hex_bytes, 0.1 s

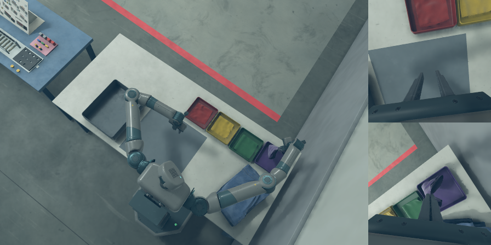R 807 1980 523, -3 99 17, 20 17 -96, 3. L 47 2028 673, 0 100 0, 80 0 -60, 40. Base. Camera 2976, 5 94 34, 100 -5 0

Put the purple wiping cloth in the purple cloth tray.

80D81E83A800800800FFF800800800800800800AFF800800800
